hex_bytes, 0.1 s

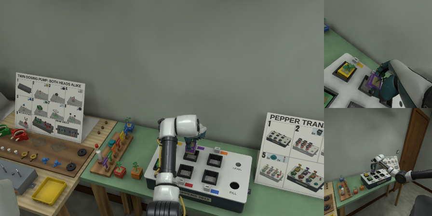R 73 837 802, 0 100 0, 33 0 94, 34, tips 15 22 124, 24 71 125, 7 71 125, -10 42 56, -22 42 51. Base. Camera 997, -3 63 78, 100 6 0

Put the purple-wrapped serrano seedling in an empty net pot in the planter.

7F77F886780080081CCE3800800800800800800800800800800800800800800800800800800
